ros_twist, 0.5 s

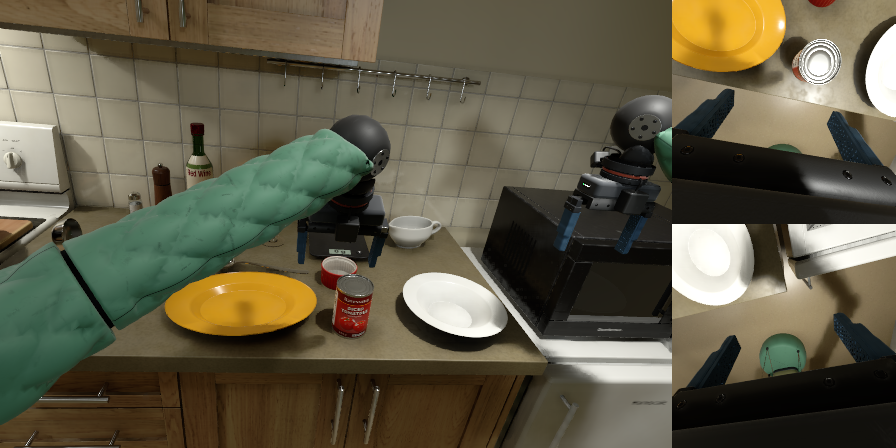R 892 -217 266, 0 0 -100, 0 -100 0, 110. L 896 232 214, 26 0 -97, 0 -100 -1, 110. Camera 350 313 538, 89 -12 -43, -8 -99 10

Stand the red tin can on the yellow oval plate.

right_twist: {linear: {x: -0.001, y: -0.001, z: 0.000}, angular: {x: 0.00, y: 0.00, z: 0.00}}
right_gripper: {position: 0.110}
left_twist: {linear: {x: 0.060, y: -0.082, z: -0.078}, angular: {x: 0.01, y: -0.10, z: 0.01}}
left_gripper: {position: 0.110}
